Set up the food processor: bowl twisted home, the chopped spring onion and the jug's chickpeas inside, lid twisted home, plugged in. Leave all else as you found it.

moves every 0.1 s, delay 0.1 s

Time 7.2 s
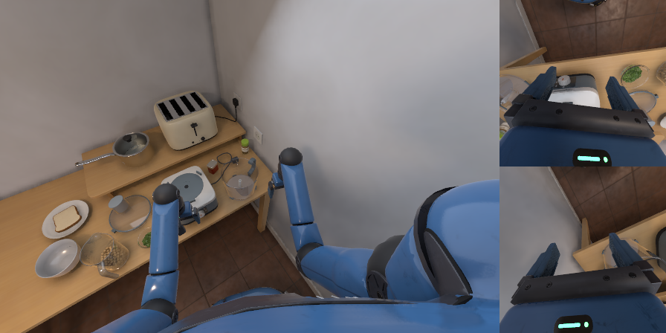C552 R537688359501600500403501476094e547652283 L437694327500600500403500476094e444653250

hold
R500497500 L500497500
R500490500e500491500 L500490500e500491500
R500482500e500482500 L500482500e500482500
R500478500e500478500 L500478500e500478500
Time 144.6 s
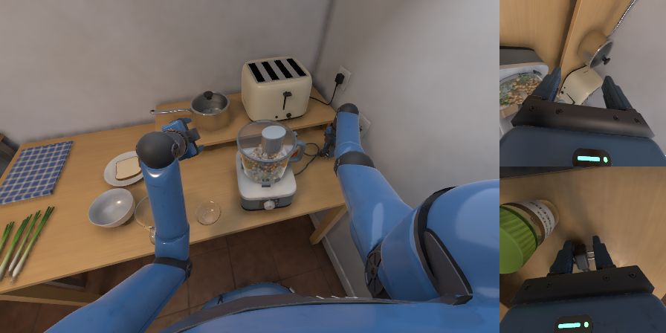C552 R597679409499600501534501406038e574609333 L457609366504558581462426555078e451643277

hold
R500502500500501500500
hold
hold
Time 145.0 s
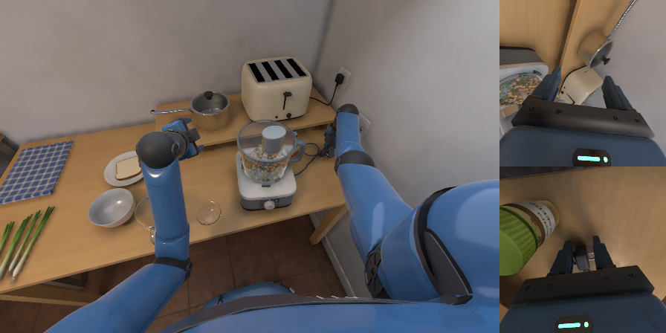C552 R598679410499600501533501406038e574609334 L457609366504558581462426555078e451643277

hold
hold
hold
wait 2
R499498499500500500462
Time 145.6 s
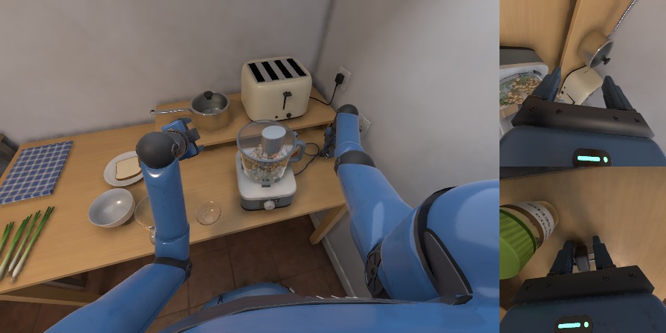C552 R597680409499600501533501406038e574609333 L457609366504558581462426555078e451643277

R498497499
hold
hold
hold
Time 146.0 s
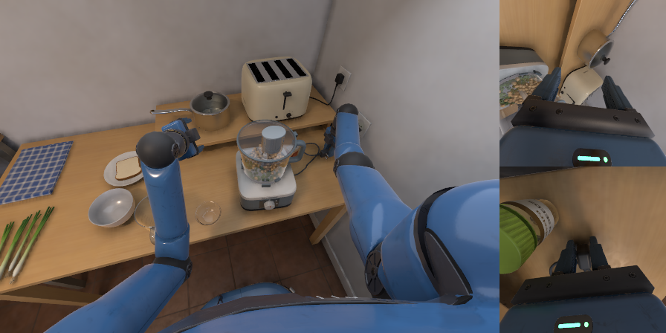C552 R597679409500600501533501406024e574610333 L457609366504558581462426555078e451643277

hold
hold
R500498500 L500497500
R500492500e500494500 L500491500e500493501
R500483500e500485500 L500483500e500484500
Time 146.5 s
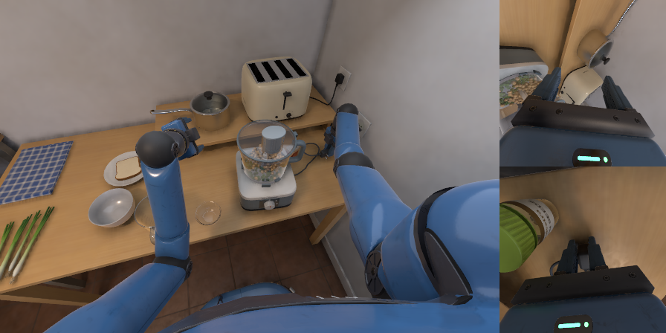C552 R597679409500600501533501406023e573610333 L457608366504558581462426555078e451643278

R500476499e500480499 L500477499e500479501
R500472499e499481499 L500474498e500477503
R500476499e500481500 L500476499e500479502
R500480500e500480500 L500479500e500480500
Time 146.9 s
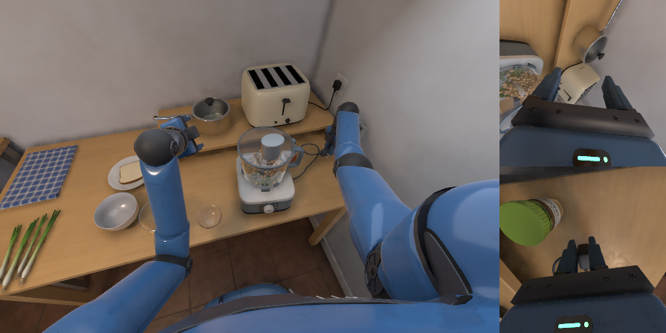C552 R597677409500600501533501406023e573612333 L457606366504558581462426555078e451643279

R500482500e500480500 L500483500e500482497
R500487500e500479501 L500488500e499485493
hold
hold
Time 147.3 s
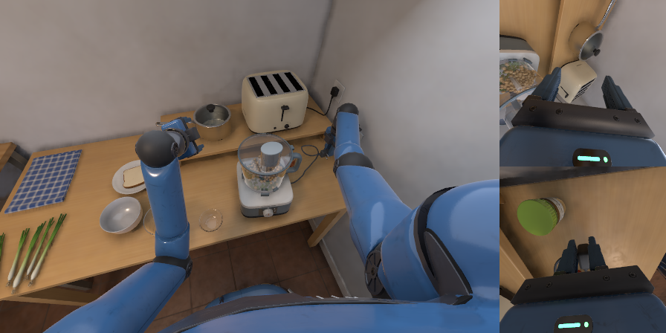C552 R597679409500600501533501406023e573611333 L457608366504558581462426555078e451643278

hold
hold
hold
R499499498500501500500
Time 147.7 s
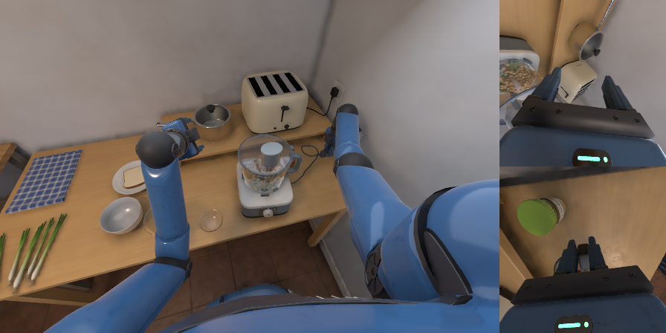C552 R597679409500600501533501406023e573610333 L457608366504558581462426555078e451642277

R499499497500504500500
R497499494500508500500
R496499492500511500500
R496501490500514500500
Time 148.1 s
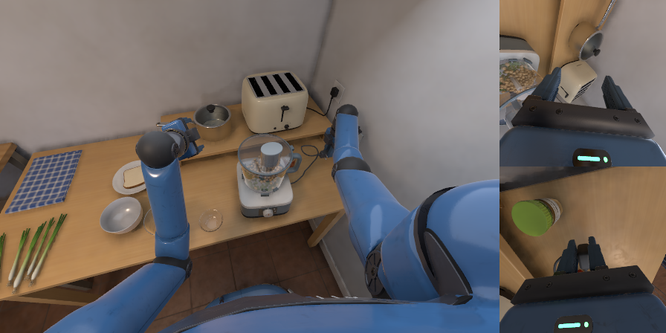C552 R596679407500600501525501403023e573613331 L457608366504558581462426555078e451642278

R496500489500516500500
R495500488500516500500
R495500488500516500500
R496500488500516500500
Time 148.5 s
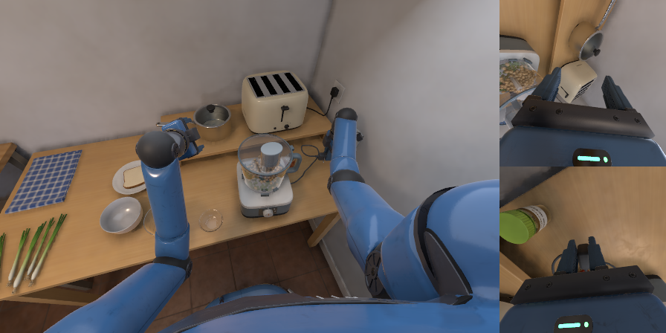C552 R594680402500600501501501400023e571621326 L457608366504558581462426555078e451642278

R496500487500516500500
R495501487500516501500
R495501488500517501500
R495500488499517500500
